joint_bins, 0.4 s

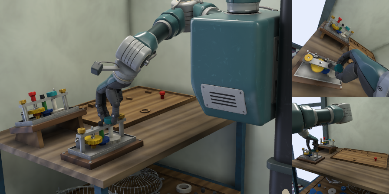R joints 96 21 -103 124 -125 94 -63, 445 33 95, 0 0 -100, 98 -21 0, 25, tips 14 25 124, 24 64 126, 5 66 125, -10 42 56, -22 42 51. Torso joints 650. Camera -474 955 518, 62 -73 -27, -77 -64 -3

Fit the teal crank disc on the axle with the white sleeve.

128 128 128 128 128 128 128 89 127 120 129 128 134 129 128 134 129 128 128 128 128 128 128 128
